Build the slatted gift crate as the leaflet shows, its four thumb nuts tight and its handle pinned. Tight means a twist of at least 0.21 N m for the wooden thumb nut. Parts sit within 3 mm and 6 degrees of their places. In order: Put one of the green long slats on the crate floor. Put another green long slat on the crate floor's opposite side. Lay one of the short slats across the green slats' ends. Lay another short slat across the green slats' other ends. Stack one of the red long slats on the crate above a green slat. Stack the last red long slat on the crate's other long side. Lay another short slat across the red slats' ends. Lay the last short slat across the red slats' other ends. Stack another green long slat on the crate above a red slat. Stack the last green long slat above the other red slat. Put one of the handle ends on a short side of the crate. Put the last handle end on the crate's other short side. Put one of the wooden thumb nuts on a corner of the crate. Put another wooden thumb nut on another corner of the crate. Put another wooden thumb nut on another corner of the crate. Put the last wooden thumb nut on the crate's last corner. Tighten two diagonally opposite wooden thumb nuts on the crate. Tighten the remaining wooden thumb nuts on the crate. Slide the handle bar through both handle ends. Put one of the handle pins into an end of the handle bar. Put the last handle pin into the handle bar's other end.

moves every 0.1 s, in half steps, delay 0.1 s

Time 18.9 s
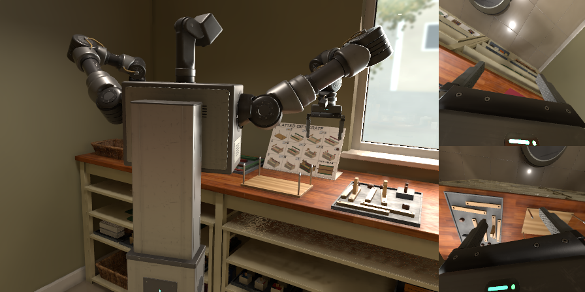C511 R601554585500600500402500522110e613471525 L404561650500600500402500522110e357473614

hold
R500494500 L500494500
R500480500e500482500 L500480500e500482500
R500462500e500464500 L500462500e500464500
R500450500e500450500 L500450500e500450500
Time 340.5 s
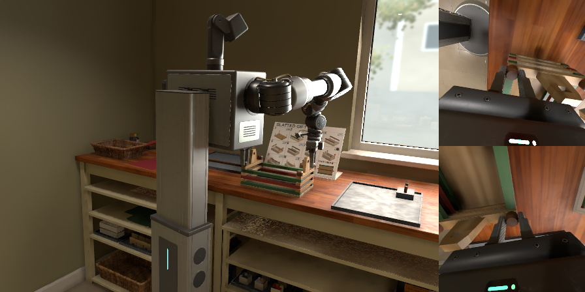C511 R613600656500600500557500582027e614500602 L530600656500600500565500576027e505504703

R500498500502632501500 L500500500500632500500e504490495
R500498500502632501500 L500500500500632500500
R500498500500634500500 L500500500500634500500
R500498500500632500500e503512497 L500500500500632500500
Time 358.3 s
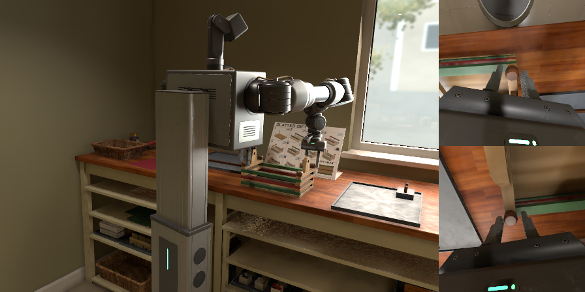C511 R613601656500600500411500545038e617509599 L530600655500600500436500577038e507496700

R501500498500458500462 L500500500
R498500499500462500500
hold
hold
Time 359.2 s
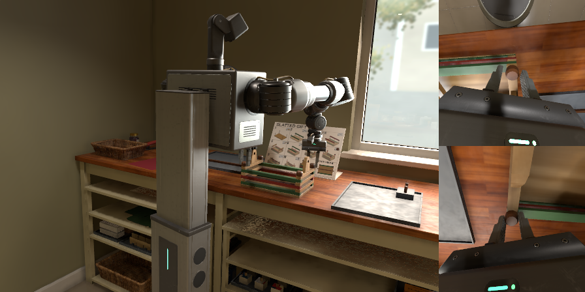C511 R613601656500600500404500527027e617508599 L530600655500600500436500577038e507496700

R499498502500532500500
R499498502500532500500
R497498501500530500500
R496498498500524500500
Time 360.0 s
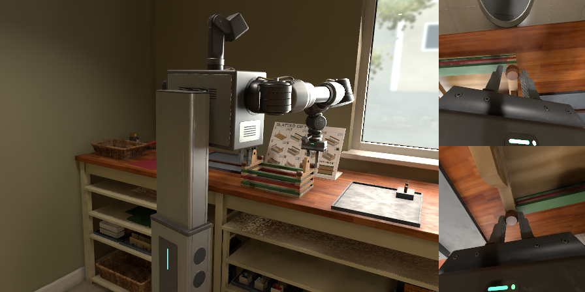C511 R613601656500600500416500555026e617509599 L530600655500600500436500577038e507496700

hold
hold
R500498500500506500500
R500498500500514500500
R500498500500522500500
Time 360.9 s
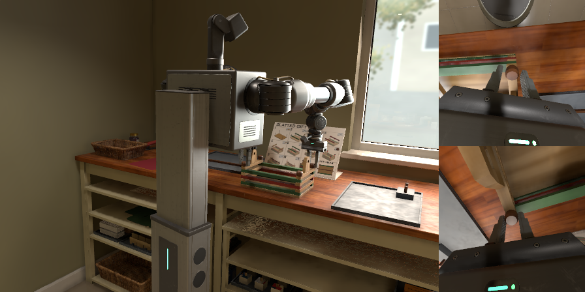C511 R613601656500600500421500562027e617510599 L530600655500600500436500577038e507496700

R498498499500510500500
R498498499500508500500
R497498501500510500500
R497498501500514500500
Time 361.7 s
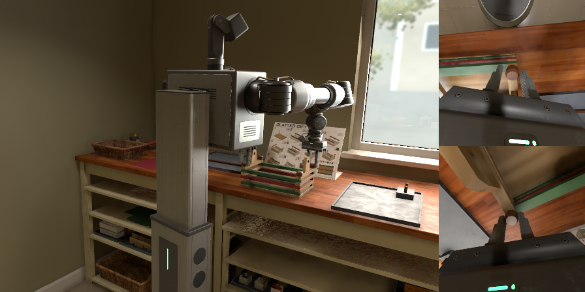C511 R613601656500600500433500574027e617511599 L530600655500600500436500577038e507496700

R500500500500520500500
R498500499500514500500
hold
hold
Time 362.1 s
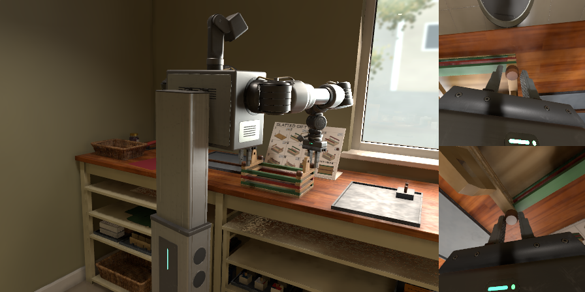C511 R614601656500600500442501581027e617512599 L530600655500600500436500577038e507496700

R497500501500502500515
R497500501500502500508
hold
hold
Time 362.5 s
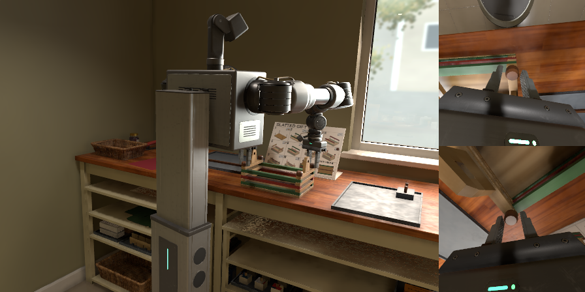C511 R613601656500600500443500582035e617512599 L530600655500600500436500577038e507496700

hold
hold
R501500498500492500500
R500500500500456500500e501486503
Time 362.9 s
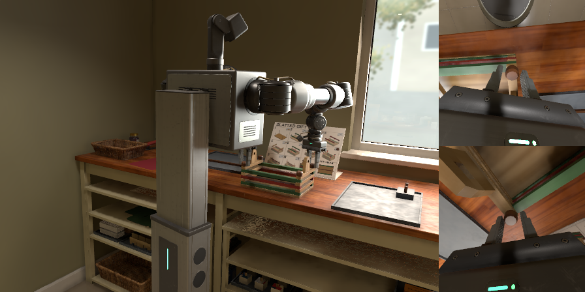C511 R613601656500600500443500582035e617512599 L530600655500600500436500577038e507496700

R498500499502418501500
R497500501502392501500
R500500500500386500500e493472506
R500498500500384500500
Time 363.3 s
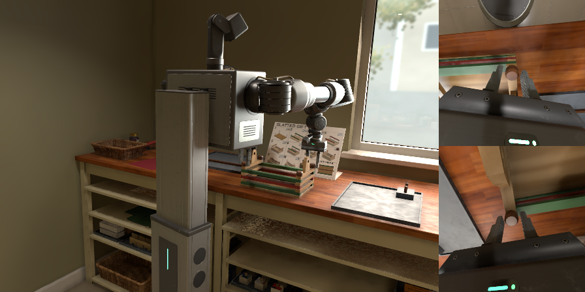C511 R613601656500600500409500541035e617510599 L530600655500600500436500577038e507496700

R500498500500392500500
R500498500500430500500
R500498500500468500500
hold
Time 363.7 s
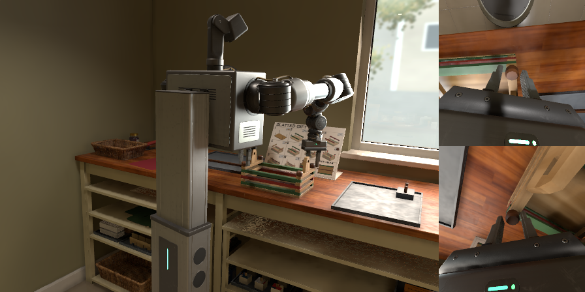C511 R613601656500600500402500482035e616505600 L530600655500600500436500577038e507496700

hold
hold
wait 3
R497500501
hold
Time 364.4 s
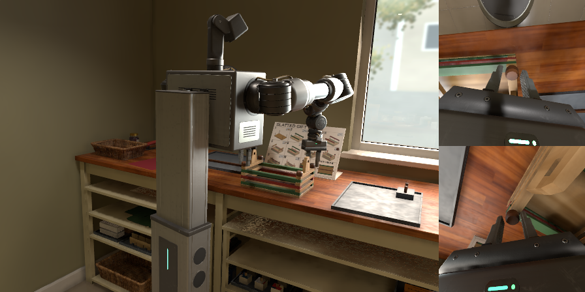C511 R613601656500600500402500481035e616505600 L530600655500600500436500577038e507496700

hold
R500500500
hold
R500500500500500500465
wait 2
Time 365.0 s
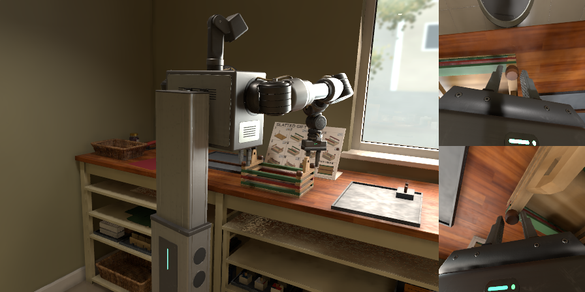C511 R613601656500600500402500481035e616505600 L530600655500600500436500577038e507496700

hold
R503500499500508500500
R503500499500520500500
R502500501500532500500
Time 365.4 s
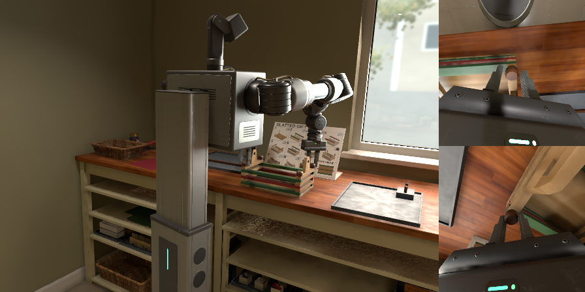C511 R613601656499600500402500482026e616505600 L530600655500600500436500577038e507496700

R500500500500494500500
hold
R500500500500484500500
hold
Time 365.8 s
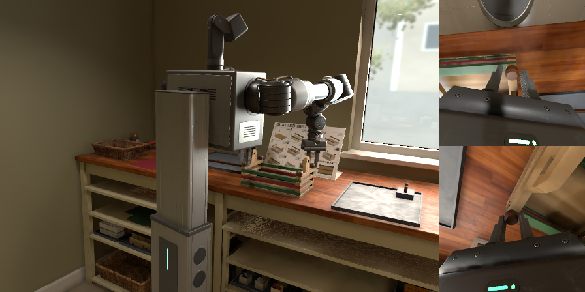C511 R613601656499600500401499484027e616505600 L530600655500600500436500577038e507496700

hold
R500500500500500500515
R500500500500500500512
hold
hold
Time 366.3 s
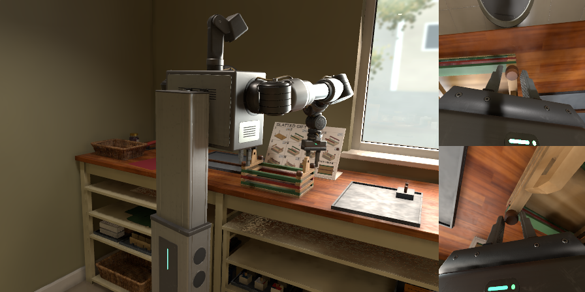C511 R613601656499600500401499484038e616505600 L530600655500600500436500577038e507496700

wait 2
R500480500 L500480500
R503460499500498500500 L501456503
R506444481500490500500 L499424513500494500500
R512446457500480500500 L496404524500486500490
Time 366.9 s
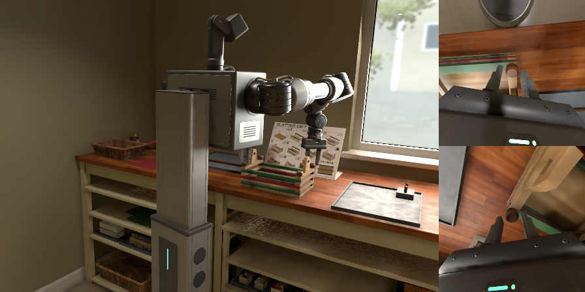C511 R613597656499600500401499483038e616503600 L531597656500600500436500577038e506493700

R523454425500464500500e541448430 L498406549500468500500
R533464403500452500500 L504428571500454500500
R539474388500446500500 L508464597500440500500
R542480387500444500500 L508494612500434500500e437504534
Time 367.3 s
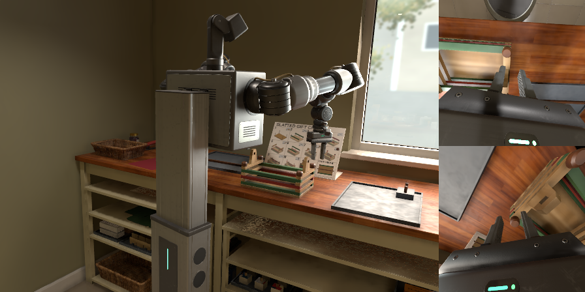C511 R616589646500600500406500467038e623494588 L530582662500600500426500567028e495479703

R541482389497444501500 L509518617499432502500e449520533
R538482390497444501500 L511528611500434500500
R537480389500444500500 L509540606500434500500
R537480389500444500500e520478393 L508546603502436501500
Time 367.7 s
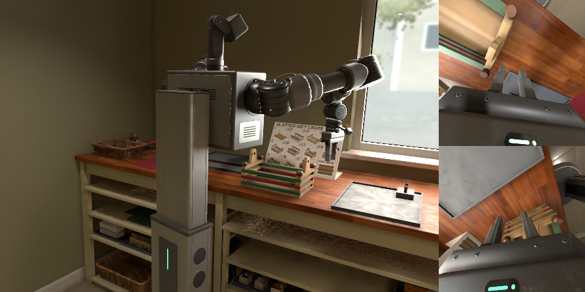C511 R624585625500600500424500435038e631488567 L532581683500600499404500529028e484482710

R537482388500444500500 L505552605502438501500
R539486388498444499500e514504386 L506552607503438499500
R540488387498444499500 L504554608503438499500
R539488388497444501500 L506554607503438499500
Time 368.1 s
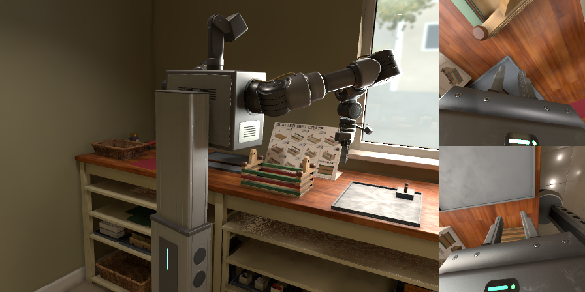C511 R632581600500600500458500409038e635486545 L533591706499600499402499482028e481491714

R538488390500446500500 L507556605503438499500
R535490399500450500500 L510558604501438498500
R524492423500462500500 L509558602500440500500
R515494450498476499500 L507560599502440501500
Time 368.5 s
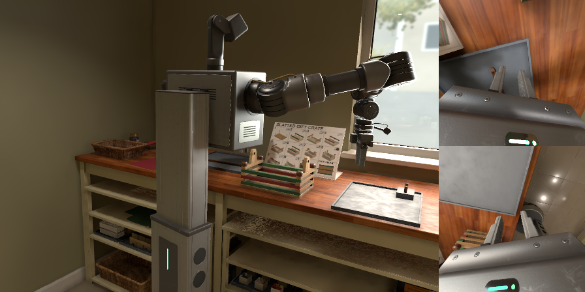C511 R639579582500600500489500401038e634489522 L534600724499600499415499447028e482502716

R508496477498488499500 L506558587503448499500
L505552570503458499500
L504540541503476499500
R500500500 L505530513
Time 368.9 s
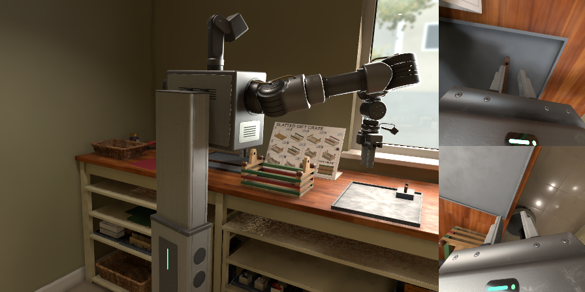C511 R642578573500600500504500400038e633490516 L535612744500600499443499418028e489515713

L504516500
L503508497
hold
hold
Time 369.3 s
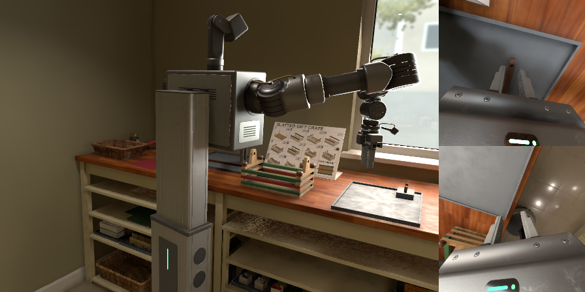C511 R642578573500600500504500400038e633490516 L536616746500600500446500416028e491518712

hold
hold
L500510500
L500522500
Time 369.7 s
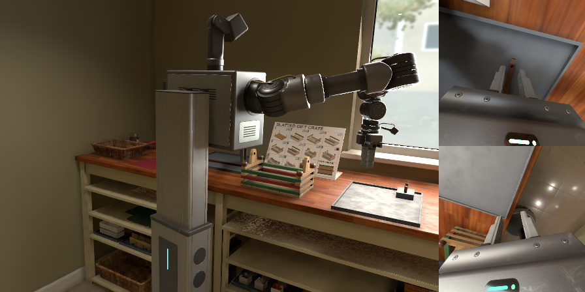C511 R642578573500600500504500400038e633490516 L536616746500600500446500416028e492519712

L500534500
L501534498
L501532498
L499526497
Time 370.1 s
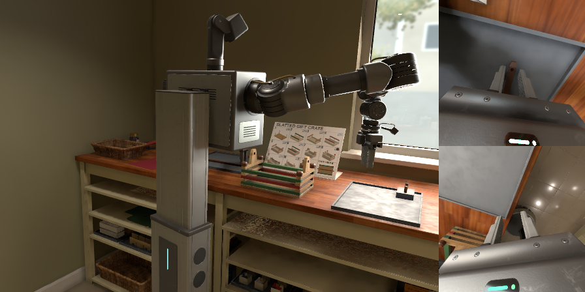C511 R642578573500600500504500400038e633490516 L536621746500600500446500416028e493523710

L498516499
hold
hold
L500500500500500500472
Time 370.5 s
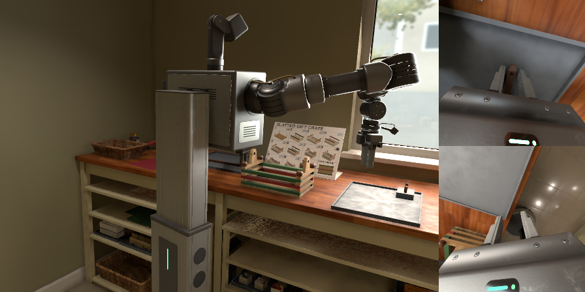C511 R642578573500600500504500400038e633490516 L536625745500600500446500416028e494525710

hold
hold
hold
hold
hold
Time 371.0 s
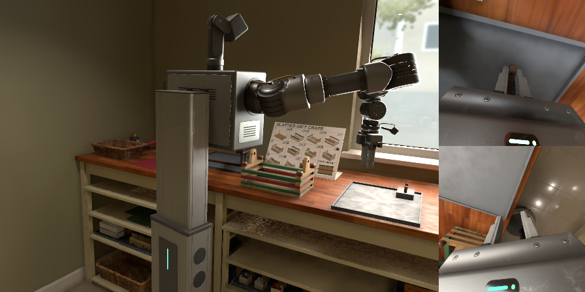C511 R642578573500600500504500400038e633490516 L536625745500600500446500416016e494525710

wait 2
L498484499500492500500
L496466494500480500500
L488446486500458500500
L482436475498438499500
L477432473498424499500
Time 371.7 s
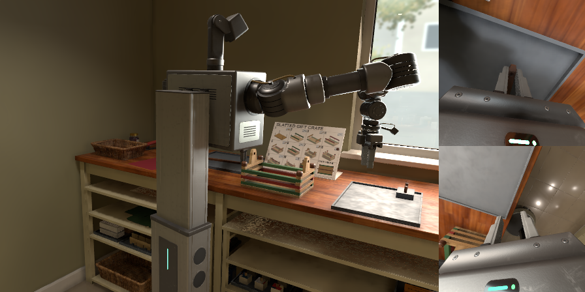C511 R642578573500600500504500400038e633490516 L536619744500600500458500409016e490521712

L475434472500420500500
L477442473499420502500
Re500500500 L480444472499420502500e459468515
L480446472499420502500e467454510
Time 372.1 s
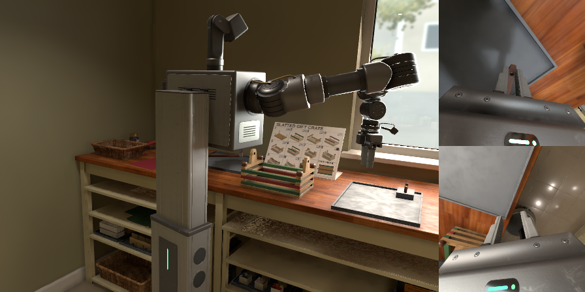C511 R641578573500600500504500400038e633490516 L531607739500600500509500400016e479514717

L480446470500420500500e466446509
L477446468498420499500e467446505
L477446468498420499500e471446503
R498500499 L476446470497418501500e471452501
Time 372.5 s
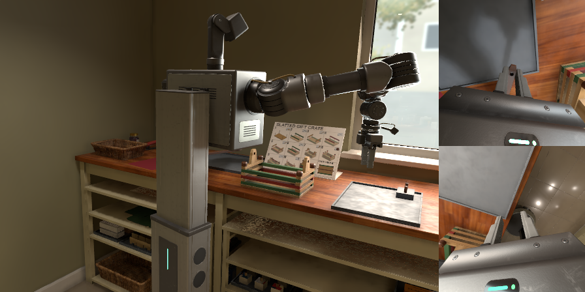C511 R642578573500600500504500400038e633490516 L528596733501600501559500419016e472505719

L477446473499418502500e477454499
L478448471499418502500e475456498
L479448469499420502500e476454496
L479448469497422501500e476454494
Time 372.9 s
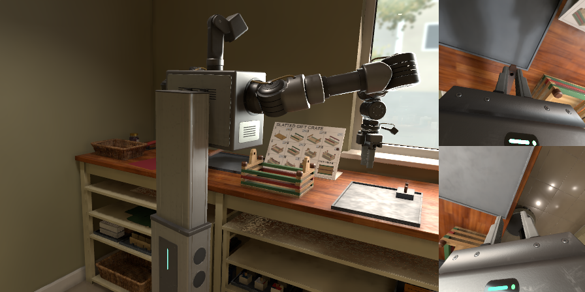C511 R642578573500600500504500400038e633490516 L523586728501600501592500462016e466496719

L480452472497426501500e479456493
L483464478498440499500e483462493
L491476485500460500500e492474494
L494490493499480502500
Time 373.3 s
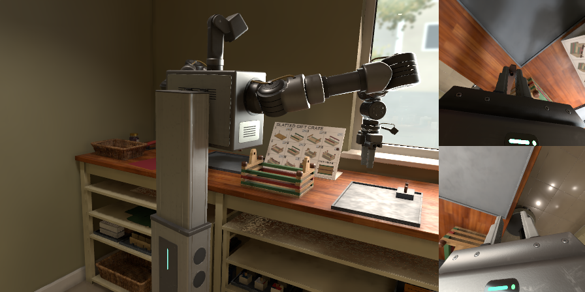C511 R641578573500600500504500400038e633490516 L519577722501600500600499510016e461488718

L499496497
hold
hold
hold
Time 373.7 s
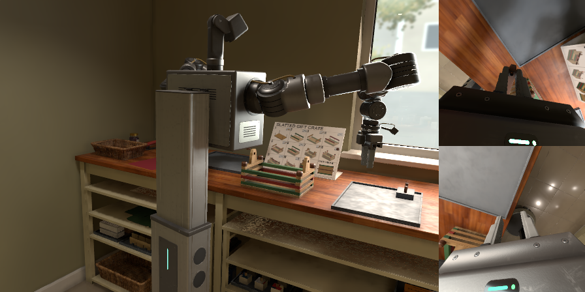C511 R642578573500600500504500400038e633490516 L519576722500600500598500518016e461486718

L489486500498496499500
L473476502498488499500
L440472503501474498500
L410478502500460500500e409484500
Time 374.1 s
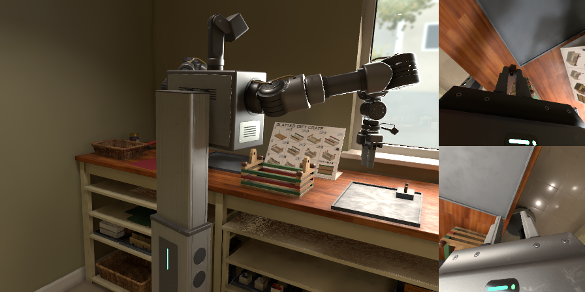C511 R642578573500600500504500400038e633490516 L516573722500600500597500523016e459485718

L391486501498454499500e396484494
L392490499497454501500e397490493
L413494500497464501500
L432496501499470502500
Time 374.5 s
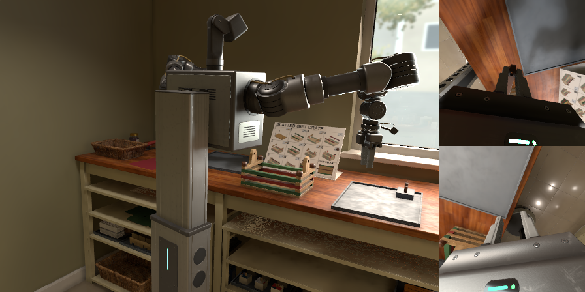C511 R641578573500600500504500400038e633490516 L496570722501600500586499551016e440483717

L429504502499468502500
L414512502500460500500
L396526503498456499500
L392542504498456499500
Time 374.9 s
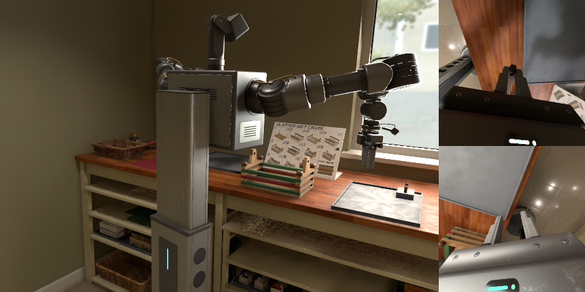C511 R642578573500600500504500400038e633490516 L481572723501600500572500570016e425486716

L410564503500464500500
L439580500500474500500
L472570499500486500500
L493548501
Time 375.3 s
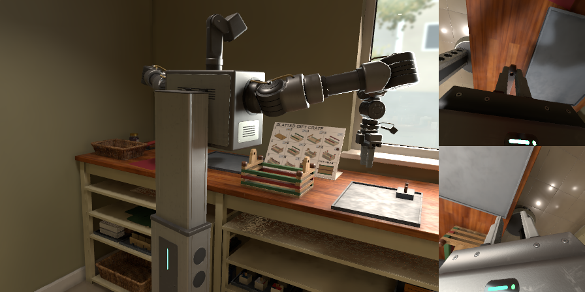C511 R641578573500600500504500400038e633490516 L465584723501600499554500584016e409497712

L502524501
L500512500
hold
hold
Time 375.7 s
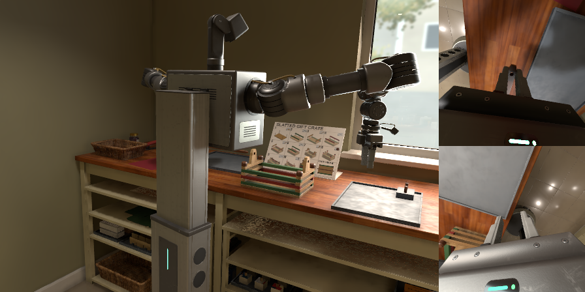C511 R642578573500600500504500400038e633490516 L465589723501600500553500585016e408500713

hold
L502500501
hold
L503500497
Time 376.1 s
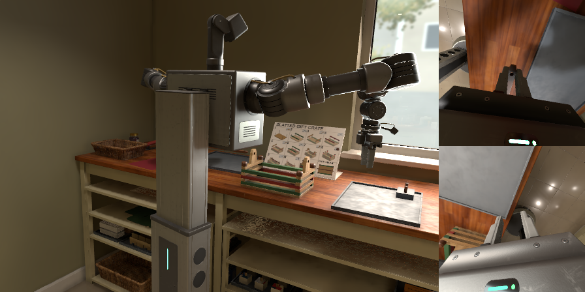C511 R642578573500600500504500400038e633490516 L465589723501600500553500585016e408500713

L505502493
L509504493
L515504491
L517500492
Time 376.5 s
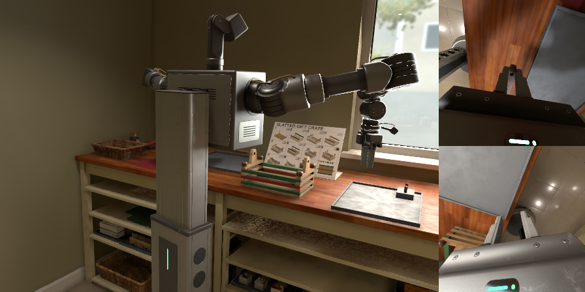C511 R641578573500600500504500400038e633490516 L466590722501600500553500585016e409500713

L517500490
L517500492
L514500493
L511498494
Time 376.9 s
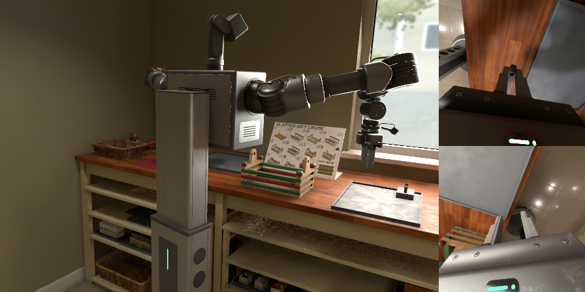C511 R642578573500600500504500400038e633490516 L469590721501600500553500585016e412500714

L509500495
L506500496
hold
hold
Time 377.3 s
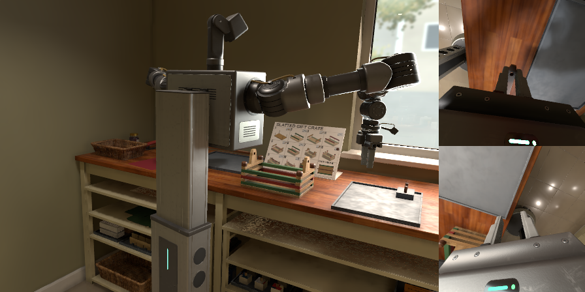C511 R642578573500600500504500400038e633490516 L471590720501600500553500585016e414499715

hold
L509498493
L522498485
L539498475
L548498469e555480513
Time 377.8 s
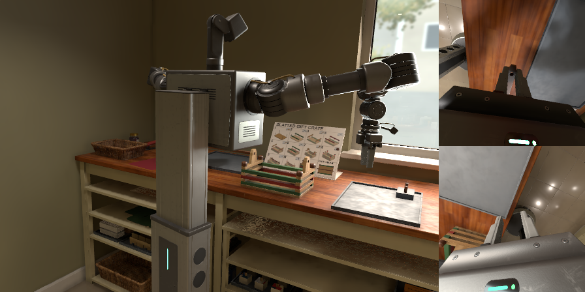C511 R641578573500600500504500400038e633490516 L473590718501600500553500585016e416499716

L557498464e565482515
L558498462e566484513
L556498461
L553498462
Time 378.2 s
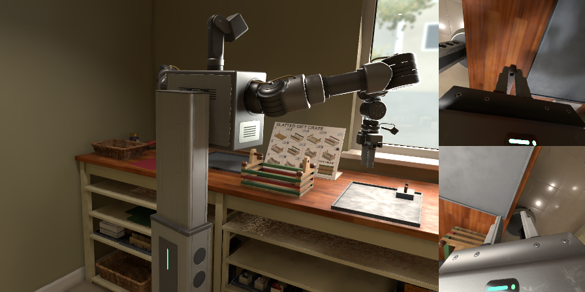C511 R642578573500600500504500400038e633490516 L484590711501600500553500585016e427496718

L555498463
L556500465
L558498466
L558498466
